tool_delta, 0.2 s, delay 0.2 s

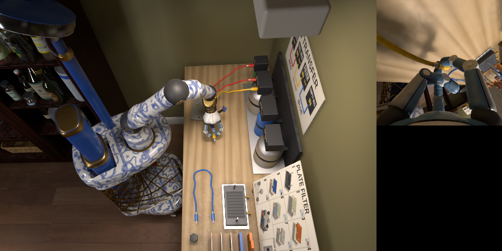R 37 1323 711, 8 90 -42, 15 -43 -89, 22, tips 0 28 100, 13 4 142, -14 4 142. Base. Camera 2154, -6 86 50, 100 7 0

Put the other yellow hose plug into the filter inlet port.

R522517435502521454485t500500500i487499494m513497494 B500500500
